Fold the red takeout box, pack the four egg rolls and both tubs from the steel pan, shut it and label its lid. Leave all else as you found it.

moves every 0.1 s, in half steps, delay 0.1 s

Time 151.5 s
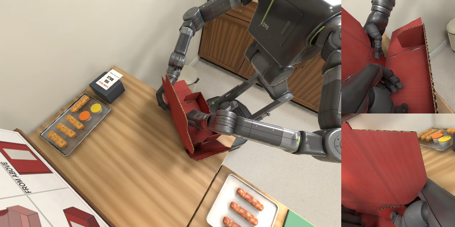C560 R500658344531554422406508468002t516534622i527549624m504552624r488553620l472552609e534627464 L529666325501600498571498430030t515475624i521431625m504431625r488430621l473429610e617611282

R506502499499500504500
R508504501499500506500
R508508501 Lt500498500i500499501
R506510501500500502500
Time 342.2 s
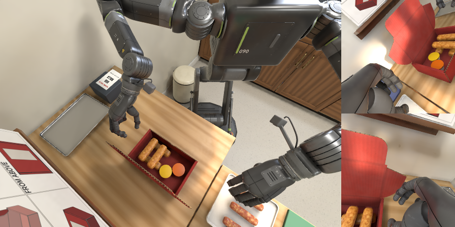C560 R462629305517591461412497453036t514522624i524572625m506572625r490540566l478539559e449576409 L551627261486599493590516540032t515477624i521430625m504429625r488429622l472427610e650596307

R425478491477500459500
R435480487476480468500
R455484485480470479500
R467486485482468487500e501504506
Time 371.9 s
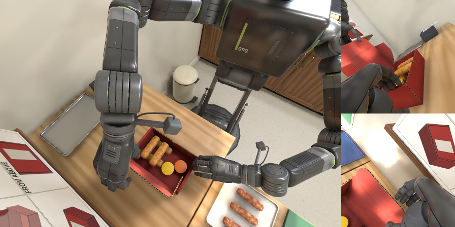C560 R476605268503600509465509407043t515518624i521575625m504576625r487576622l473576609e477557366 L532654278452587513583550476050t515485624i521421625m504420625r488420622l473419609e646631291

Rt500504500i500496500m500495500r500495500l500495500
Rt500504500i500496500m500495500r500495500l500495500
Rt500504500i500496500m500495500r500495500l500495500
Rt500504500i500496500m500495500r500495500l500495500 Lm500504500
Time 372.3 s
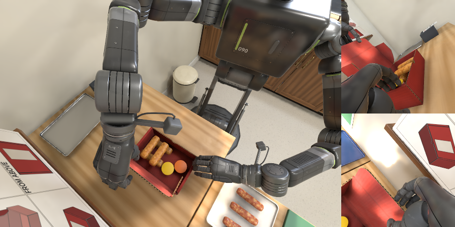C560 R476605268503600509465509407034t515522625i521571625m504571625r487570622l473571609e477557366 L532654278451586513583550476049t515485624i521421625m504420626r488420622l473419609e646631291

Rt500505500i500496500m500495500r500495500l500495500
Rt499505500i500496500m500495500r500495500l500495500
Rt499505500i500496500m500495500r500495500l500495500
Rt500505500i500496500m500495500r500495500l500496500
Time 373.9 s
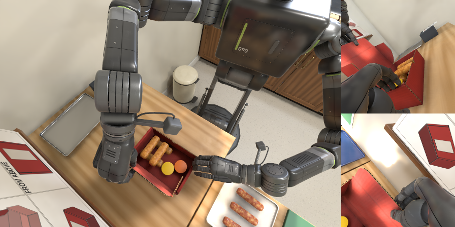C560 R476605268503600509465509407000t515540624i521556625m504552626r487550622l472551609e477557366 L532654278452587513583550476050t515485624i521420625m504420625r488420622l473419609e646631291

Ri499487495
Lm501504500
Rm501491495
R500498502498500500500
R506498509485500507500
R509498519469500511500
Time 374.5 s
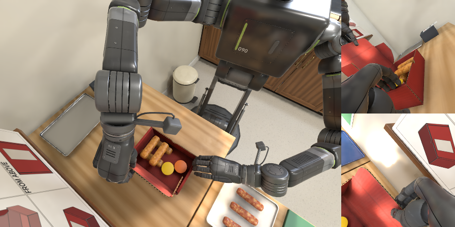C560 R476605268502600507465508407000t516542624i520556625m505552626r487549622l472551609e477557366 L532654278451586513583550476050t515485624i521420625m505420625r488420622l473419609e646631291

R512500524460500515500
R512502524460500515500i500487494
R512504524460500513500t501523490r501496498 Lm499504500
R512506522460500513500
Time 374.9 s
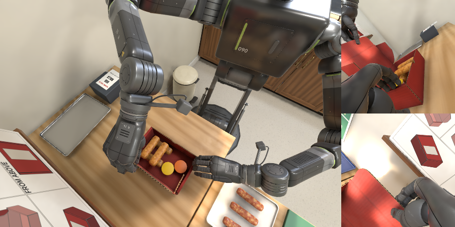C560 R478605272491597480466478409000t516542624i521556625m505552626r487550622l472551609e470555379 L532654278451587513583550476050t515485624i521420625m504420625r488420622l473419609e646631291

R514512522460500515500
R514518524460500515500
R516526524460500513500
R514532522462500513500e477572522
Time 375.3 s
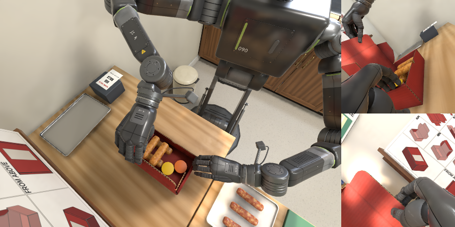C560 R481605276480583449471445422000t516543624i522557625m505553626r487550622l472551609e462566390 L532654278452587513583550476050t515485624i521420625m503420625r488420622l473419609e646631291

R511540516462500513500t501520491i498484494m499489495l501498500e482574515 Lm501505501e500500500
R508548511462500513500t502522490i498486495m499491496r501496498l501498500e489578508
R505554507462500513500e492580501
R503558506462502513500e497582494
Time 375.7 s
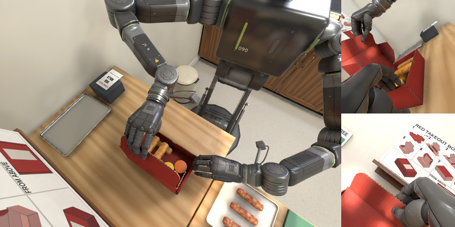C560 R483608280473565429478424439000t516545623i521559626m503554627r487552623l471552610e460576393 L532654278451587512583550476050t515485624i521420625m503420626r488420622l473419609e646631291

R500560500462502513500e502578487 Lm501505499
R497558496462500513500e508574478
R495552495464500512500e514566473 Lm501504499
R495550493463500510500t503524488i499489495r501494497l500501500e517566471
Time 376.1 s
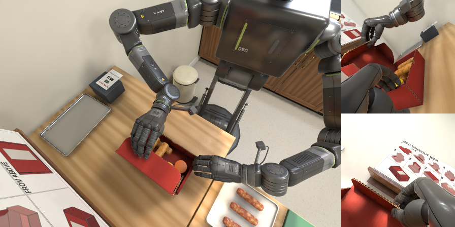C560 R483615280468538413488408464000t515543624i521556625m503555627r487553623l472550610e460591391 L532654278451586513583550476049t515485624i521420625m504421625r488420622l473419609e646631291

R494548491461500511500e522564464
R492548491463500510500e526560461
R495538493479500506500i500491496r501493497l500499499
hold
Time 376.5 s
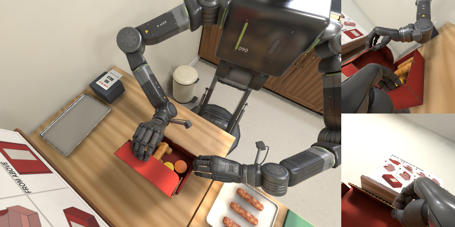C560 R482620279465509407498400491000t515542624i520555625m503557627r487556623l472552610e464603384 L532654278452587513583550476050t515485624i521420625m504420625r488420622l473419609e646630291

hold
hold
Rt502513495i500496499m501493497r501496499l500499500
Rt500501500i499500500m500499500r500499500l500500501
Rt500499500i500501500m500501500r500501500l500501500
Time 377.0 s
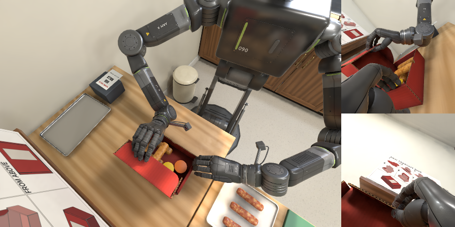C560 R482621278465507407499400493000t515542624i521555625m503557627r487556623l472553610e465604383 L532654278452587513583550476050t515485624i521420625m504420625r488420622l473419609e646630291

Rt500499500i500501500m500501500r500501500l500501499
Rt500499499i500501499m500501499r500501499l500502499 Lm501505500
Rt500498499i500502499m500501499r500501499
Rt501490500i500509500m501506498r500506498l500514500 Lm500505500
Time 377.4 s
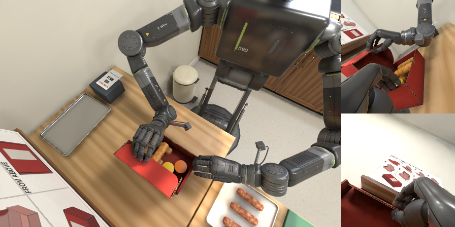C560 R482622278466509406498400492006t514539624i521558625m503561628r486560624l472555609e465605383 L532654278452587513583550476050t515485624i521420625m504421625r488420622l473419609e646630291

Rt501485500i500517500m501511497r500511498l501520499
Rt501482501i500521500m501512498r501515498l502520499
Rt500482500i500524499m502514497r501518497l501515499
Rt500488500i501511500m502515497r502515497l500509500
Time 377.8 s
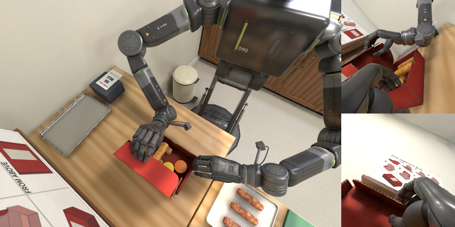C560 R483623278466509406497400491033t515526624i520574625m503573626r486572622l473574609e465605383 L532654278452587513583550476050t515485624i521420625m504420625r488420622l473419609e646630291

Ri500501500r503511498
Ri500493501r501500501l500501500
Rm499497502r499495502
Ri500494500m499493502r499493502
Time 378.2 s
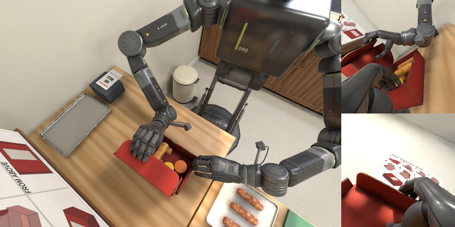C560 R482623278465510407497400491057t515514624i521584625m505588623r489586620l473583609e465605383 L532654278452587513583550476050t515485624i521420625m504420625r488420622l473419609e646630291

Ri500494500m499493502r499496501l500499501
R506498511i500494500
R519494529i500495500m500497501r500498500
R533484547i500495500
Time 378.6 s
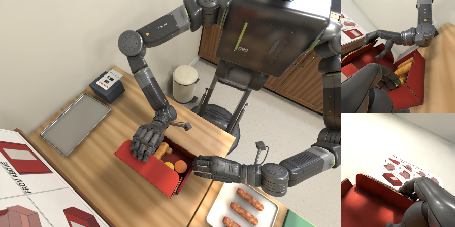C560 R483623279465509407497400491053t515514624i521581625m504581625r487581621l473582609e465605384 L532654278452587513583550476050t515485624i521420625m504420625r488420622l473419609e646630291

R541474562m500499500e487490531
R543462564509502494500e482476538
R537450550528504485500i500499500e481460542
R523444526543506478500i500502500r500501500e480446538
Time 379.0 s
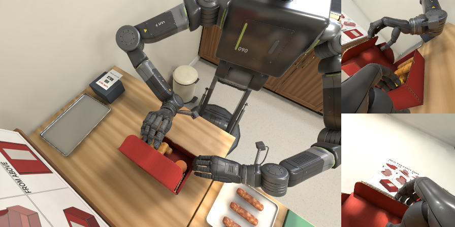C560 R491618290465513407495401488049t515514624i521577625m504579625r488580621l473582610e462603390 L532654278451586513583550476049t515485624i521420625m504421625r488420622l473419609e646631291

R506456499552506473500i500503500e485436521
R493466481556506470500e491428506 Lm500505500
R485468474558506470500
R485474472558506470500i500501500
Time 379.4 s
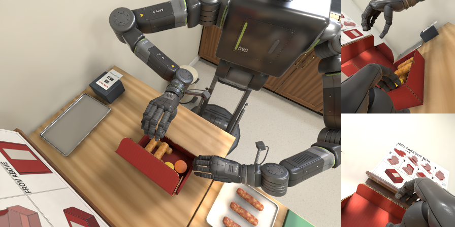C560 R492610292467550420476414455051t515514624i521579625m504580625r488581621l473582610e459590395 L532654278452587513583550476049t515485624i521420625m504421625r488420622l473419609e646630291

R485472470558506470500
R485474470558506470500e515424471
R484474468560506469500e520426462
R482474467561508467500e529434446
